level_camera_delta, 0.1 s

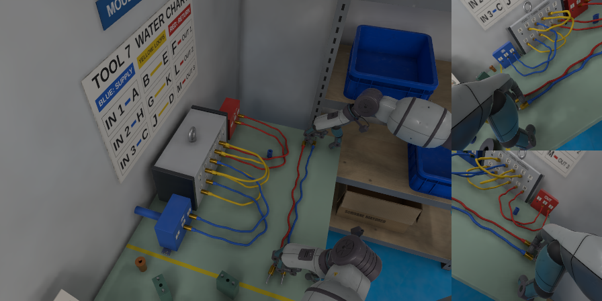R 371 945 919, 0 100 0, -95 0 32, 38, tips 22 18 144, 22 98 145, 8 54 93. L 194 941 401, 0 100 0, 92 0 -39, 38, tips 22 -17 143, 22 -98 145, 9 -54 93. Base. Camera 961, 0 73 68, 100 0 0

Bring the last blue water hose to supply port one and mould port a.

R499503501500500500501t500500500i500500500m500500500 L500505501500500500500t500500500i500500500m500500499 B500500500
